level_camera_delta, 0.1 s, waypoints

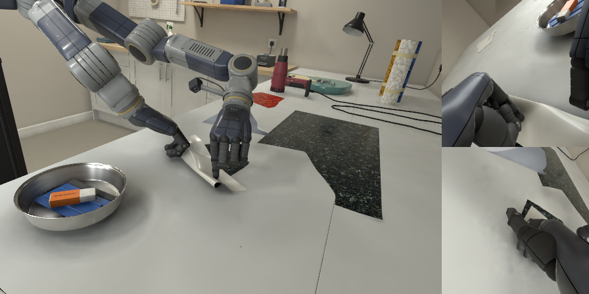R -118 289 553, 2 100 1, 88 -2 47, 0, tips 65 95 80, 22 70 99, 4 68 104, -12 68 100, -30 60 86. L 17 269 465, -4 97 -22, 17 22 96, 0, tips 21 -44 80, 17 -46 124, 6 -43 75, -10 -40 66, -22 -39 60. Camera 282, 4 41 91, 100 -9 0

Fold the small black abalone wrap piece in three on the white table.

R498506510499497502500t500499501i500500500m503508504r499500499l500501500 L501504500500499501500t501501500i499494502m500500500r500500500l500500500
